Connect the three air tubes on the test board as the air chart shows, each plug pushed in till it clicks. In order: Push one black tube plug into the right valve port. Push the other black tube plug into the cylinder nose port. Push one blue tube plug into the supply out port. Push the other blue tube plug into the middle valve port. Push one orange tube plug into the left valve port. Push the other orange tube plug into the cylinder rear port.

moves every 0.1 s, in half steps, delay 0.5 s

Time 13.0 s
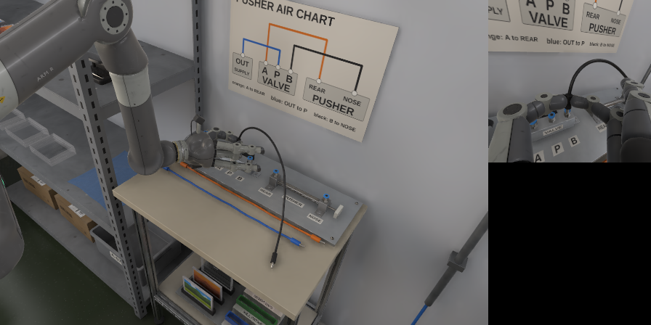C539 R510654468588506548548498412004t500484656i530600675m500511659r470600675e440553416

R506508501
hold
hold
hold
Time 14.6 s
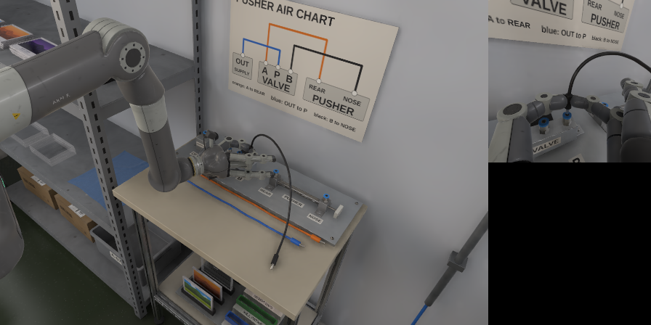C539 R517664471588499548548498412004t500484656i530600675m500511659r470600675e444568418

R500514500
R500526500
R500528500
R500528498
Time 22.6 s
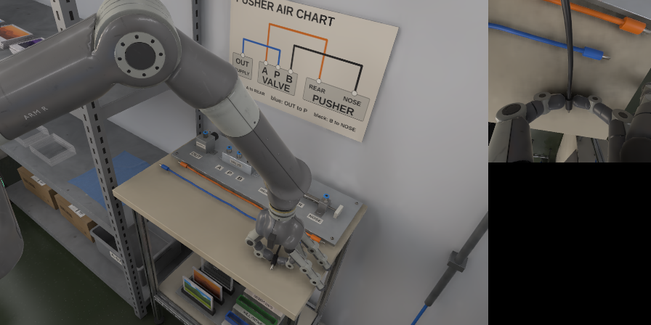C539 R532687386503600499591497459010t500481657i530625657m500514660r470625657e470543366

Ri500492505r500492506
Ri500492505m500478487r500492505
Ri500492505r500492505
R496504501i500492505r500492505
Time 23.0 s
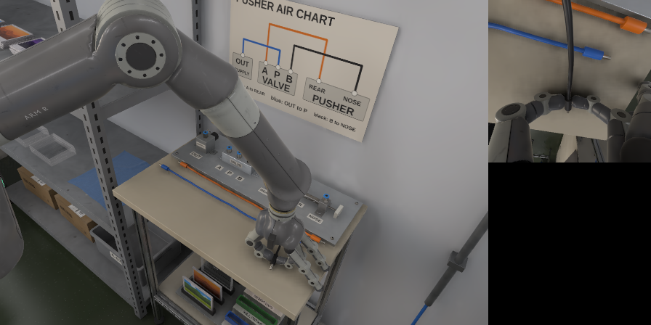C539 R532687386503600499591497459006t500482655i530618662m500512658r470618662e470543366

R494498501
R493490503i500492505r500492505e500492488
R495474503502502500500i500492505r500492505
R502458502505504497500i500493504r500492505
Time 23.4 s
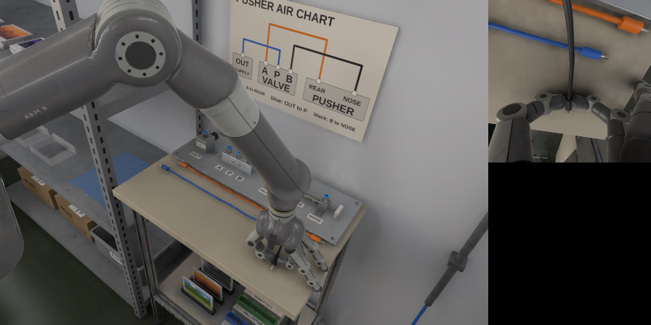C539 R533687386504600498591496459006t500483656i530613665m500512659r470612667e470543366

R509442507512508490500i500493504r500493504
R510436514516512484500i500493504
R515436520522514475500
R520438527527518470500i500495503r500498501
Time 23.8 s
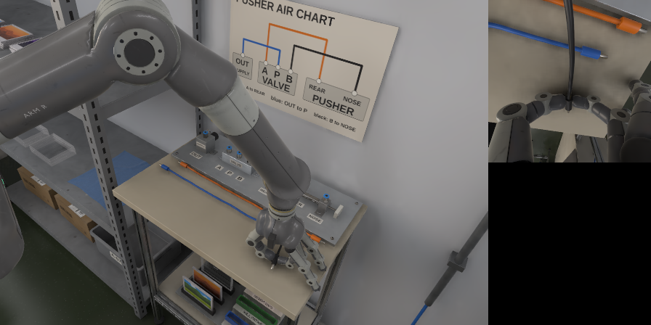C539 R533686386504600498591496459006t500483656i530608669m500512659r470609669e469541366

R523444534529520468500
R527450534529520466500
R529458539529518468500
R532464543531518468500
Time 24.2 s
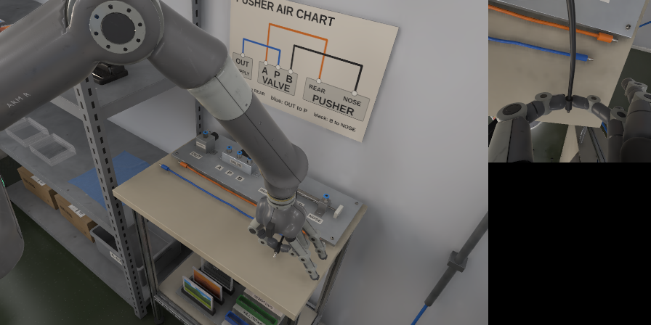C539 R535673389515599507587491452006t500483656i530598674m500512659r470599675e463528360

R534472545533518468500
R535478548533516468500
R539484552533516468500e531540480
R542490557535514471500e540554486
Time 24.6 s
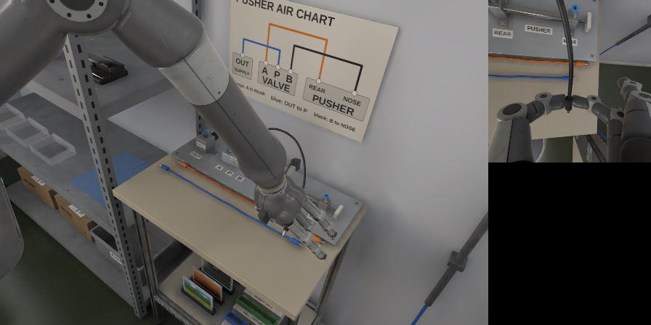C539 R541660396541588523575482437006t500483656i530595676m500512659r470598675e458521354

R546496561537514471500e551574485
R549502564537514469500
R548510562535512471500
R546516559532510472500
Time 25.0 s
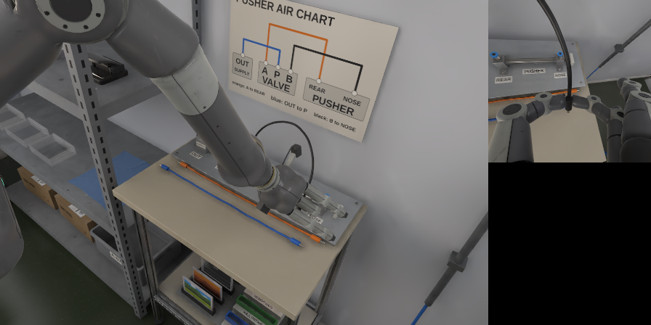C539 R548654405560572534564482425006t500483656i530595677m500512659r470598675e461523349

R541522549525508479500
R537530536516504486500
R532530527509502491500
R526530518
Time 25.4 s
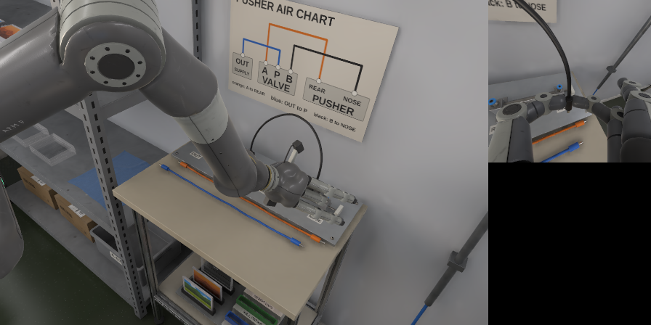C539 R560652421579544542550492414006t500483656i530595677m500512659r470598675e473543347

R517522511
R510514503
hold
hold
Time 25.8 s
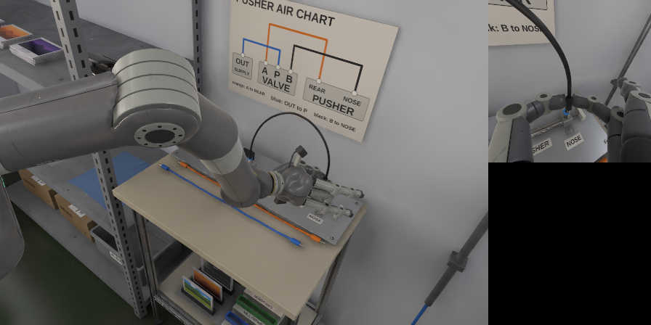C539 R568656429586527544545500411006t500483656i530595677m500512659r470598675e478557349

R500500502
hold
hold
hold
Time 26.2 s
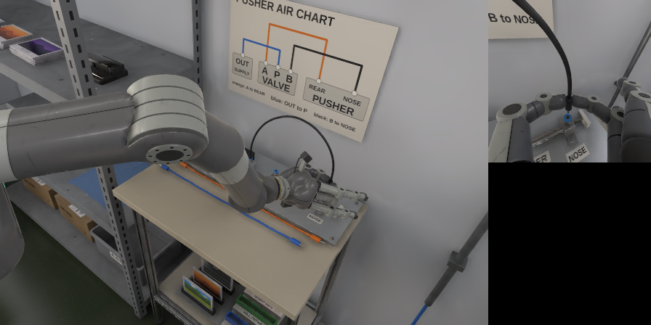C539 R572661432586525544545501411006t500483656i530595677m500512659r470598675e480565351

R500506500
R500512500
R500516500
R498516500
R498516500
R500512500
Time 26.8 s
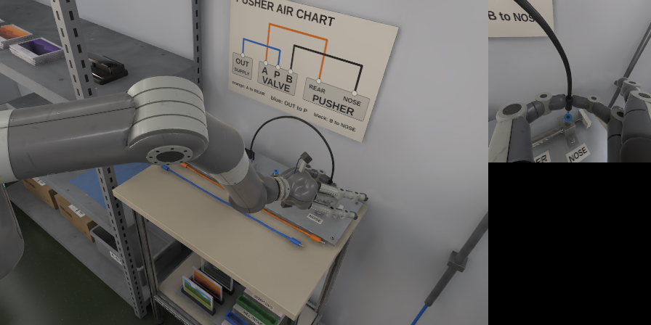C539 R572661432586525544545501411006t500483656i530595677m500512659r470598675e480565352

R500508500
R500508500
hold
hold
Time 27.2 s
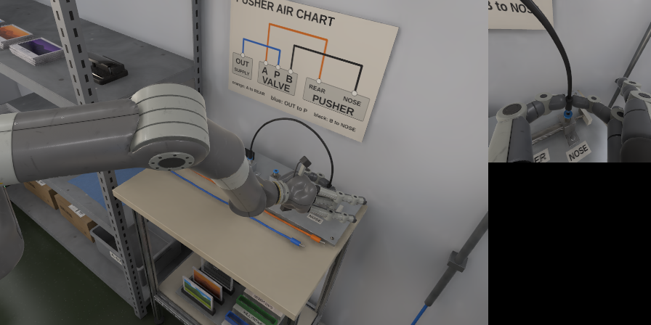C539 R572665432586525544545501411006t500483656i530595677m500512659r470598675e481568352

R500504500500500500500
hold
R500506500
R500516500
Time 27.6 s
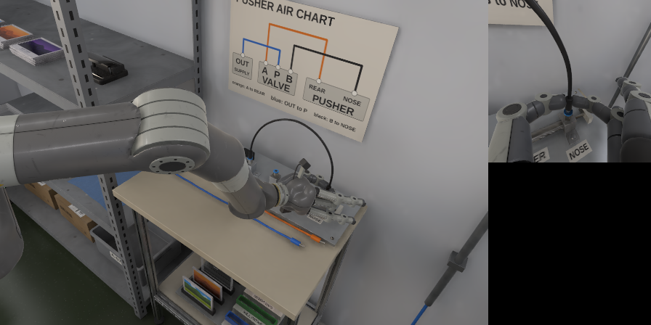C539 R572666432586525544545500411006t500483656i530595677m500512659r470598675e481569352

R500526500
R500528500
R498528498
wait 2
R500512500
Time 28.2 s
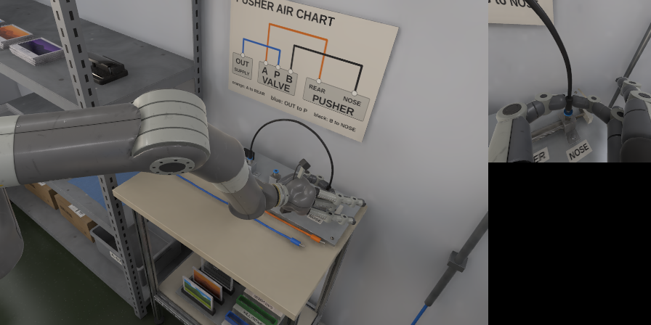C539 R572667432586525544545500411006t500483656i530595677m500512659r470598675e481571352

R500506500
R500500500
R500498500
R500496500
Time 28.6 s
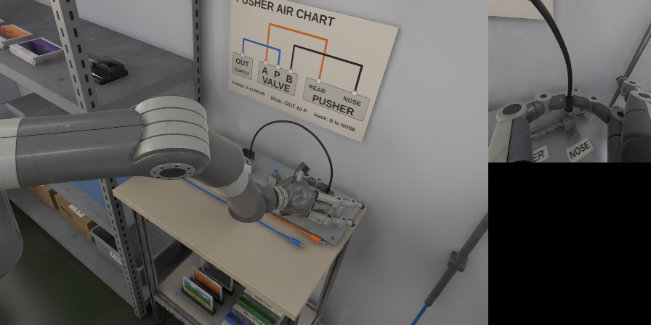C539 R572668432586524544545500411006t500483656i530595677m500512659r470598675e481572352

hold
hold
R500498500t500507497m500488494
R500500500t500499500m500499500
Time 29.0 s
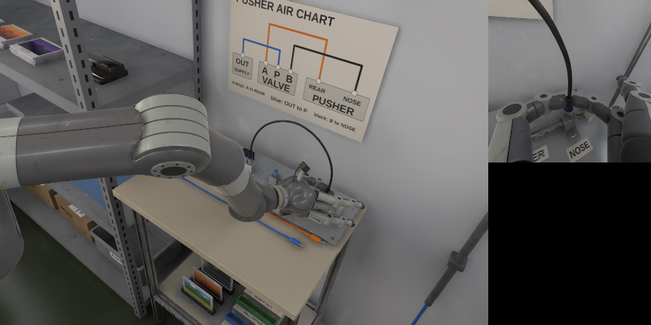C539 R572668432586525544545500411006t500483656i530595677m500512659r470598675e481571352

Rt500498500m500501500
Rt500497500m500502500
Rt500497499m500503499
Rt500494501i500509496m500507500r500508496
Ri500517491m500507500r500516491
Rt500498501i500517490r500515490
R498500498t500500501i500514491m500502500r500510493
R491498495i500512491r500506495
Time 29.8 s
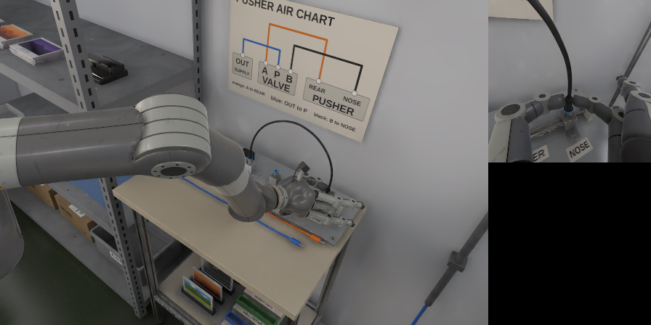C539 R572668432586525544545500411011t500480656i530595677m500515660r470598675e481571352

R481494491i500510492r500513490
R464488487500502502500r500513489
R446484484501504504500i500505496
R427478489501506510500i500505496r500505496
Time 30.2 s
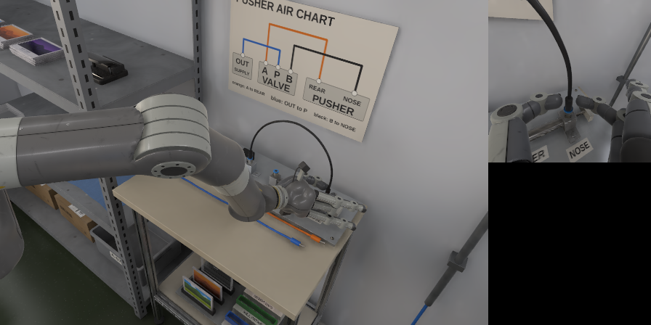C539 R572668432586525544545500411023t500476657i530611668m500522660r470612668e481571352

R413476497501510518500i500503497r500505496
R402472508502516527500r500503497e478424515
R394472517502520531500i500502498
R392472523499520532500i500504496r500502498
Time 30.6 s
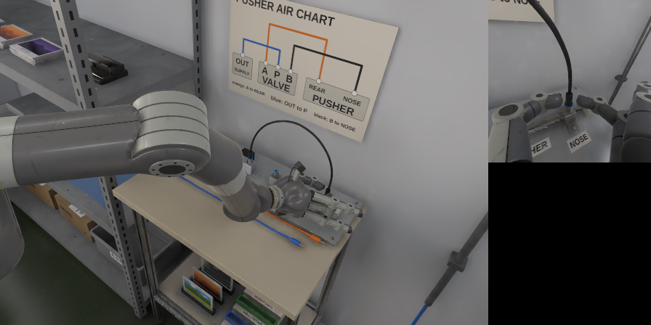C539 R566666430587526543544501410022t500476658i530621661m500522660r470620661e481566349

R391478525499520534500
R391482527501522535500
R392484531501524533500
R392488535501524535500e465454543
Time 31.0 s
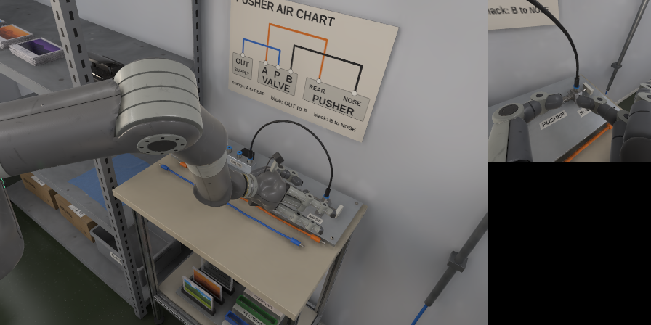C539 R549661429585536537537508407022t500476658i530622659m500522660r470624658e478555349

R394492537501524535500e470464540
R393498539501524535500e472474542
R392502545503524537500e476482543
R394508549502526539500e482494542
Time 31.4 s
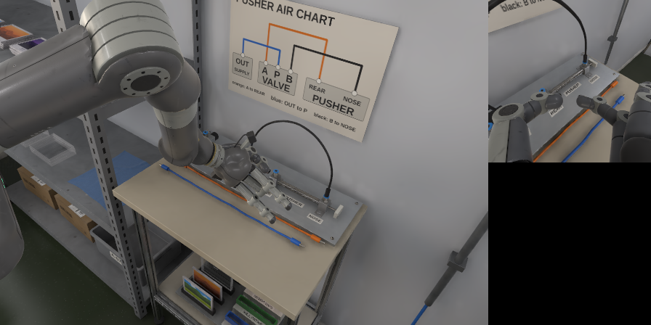C539 R525657434579556525520516403022t500476658i530622659m500522660r470623659e470539356

R397510552500526538500e490508543
R397516556500524538500e498520542
R401522558502524539500e504532543
R404528559502526541500e508542544
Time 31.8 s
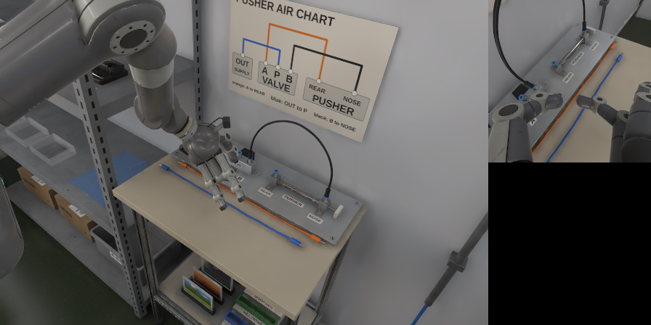C539 R498655442563576512495520402022t500476658i530622659m500522660r470623659e462530368

R408532561500526540500e510552544
R414536564500526540500e512562544
R418540561500524538500e512568542
R434542551502518531500e509562538
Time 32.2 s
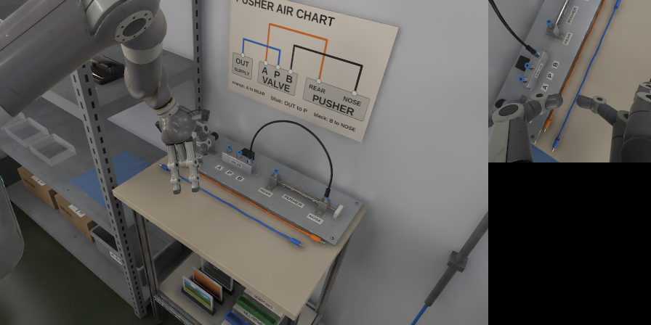C539 R478658451544590504474517405022t500476658i530622659m500522660r470623659e461532375

R454540538501514522500e508554525
R474530523502508514500
R489518508
R496508501502502502500
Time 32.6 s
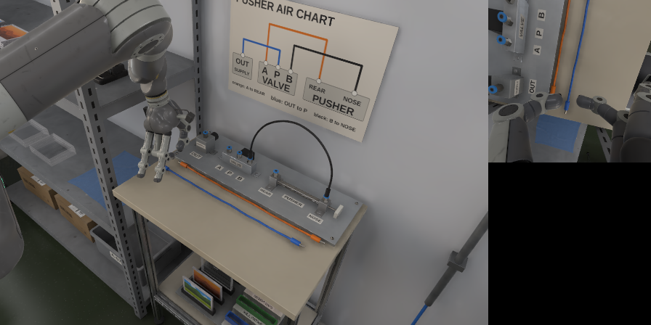C539 R457665464517599498452506413022t500476658i530622659m500522660r470623659e462543385

hold
hold
hold
R505510497
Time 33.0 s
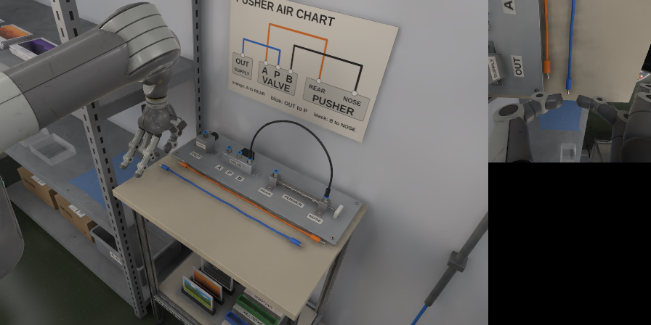C539 R446674473498600497442496419022t500476658i530622659m500522660r470623659e464555391

R507522493
R511534492500502500500
R514540490
R509538493
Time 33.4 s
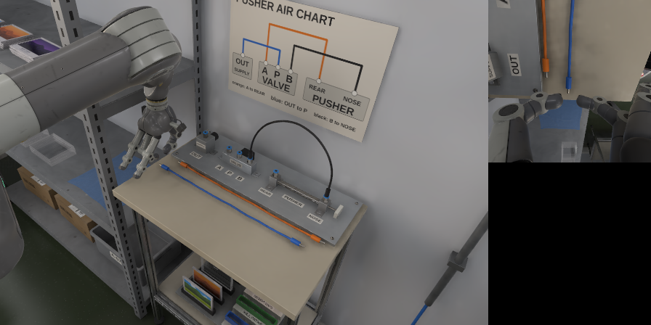C539 R445674473498600497441496419022t500476658i530622659m500522660r470623659e464555391

R503532494
R497522493500496500500
R493514493500494500500
R495508493
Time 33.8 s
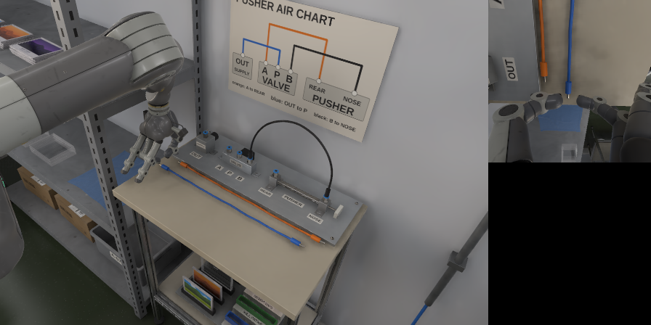C539 R447679472498600497441496419022t500476658i530622659m500522660r470623659e465557391

R497506493500496500500
hold
R499506496t500499501
hold
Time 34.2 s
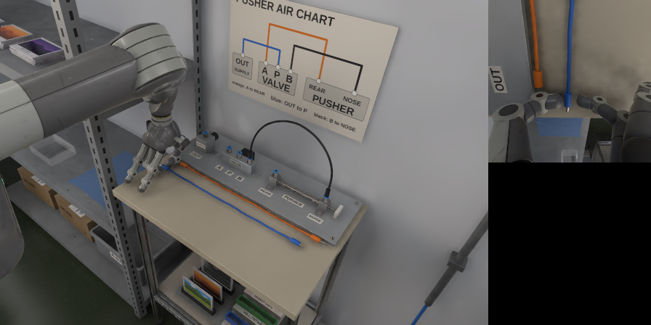C539 R447686470497600497442496418022t500476658i530622659m500522660r470623659e466562392

hold
R498506498500502500500t500504501i500503498m500495500r500502498
R501506496500504500500
Rm500495500e504510499
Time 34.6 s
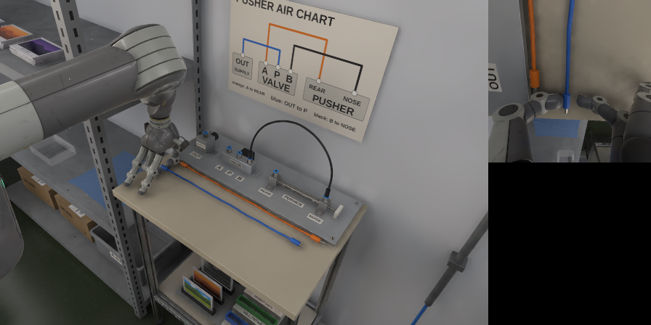C539 R447687470498600498444497417022t500477657i530622659m500522660r470623659e466562392

Rt500503501m500495500
Rm500495500
Rt500503501m500495500
Rt500503501m500500501
Rt500503498i500497502m500492496r500501499
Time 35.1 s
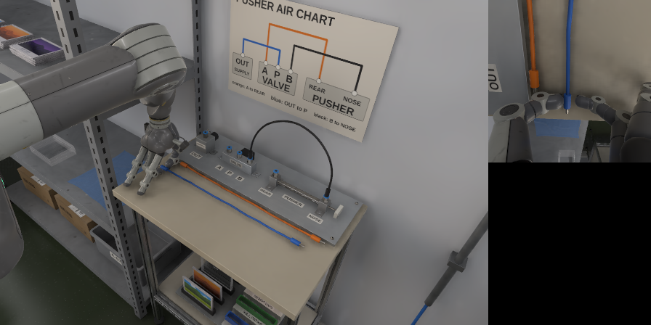C539 R447687469498600498443498418015t500480657i530624658m500518660r470622659e466562391

Rt500508495i500493506m500484490r500497502
Rt500512492i500492506m500477484r500494505
Ri500492506m500479486r500492506
Rt500513493i500492506m500478486r500493505
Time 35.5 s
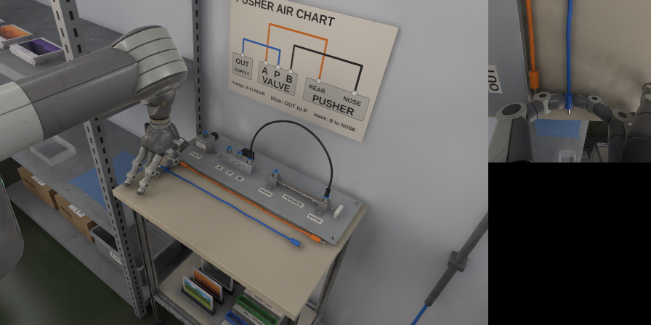C539 R447687469498600498443498418009t500482657i530624657m500513660r470622659e466562391

Ri500492505r500493505
Ri500492505r500494505
Rt500513493i500507494m500478486r500505496
Ri500513489r500511491
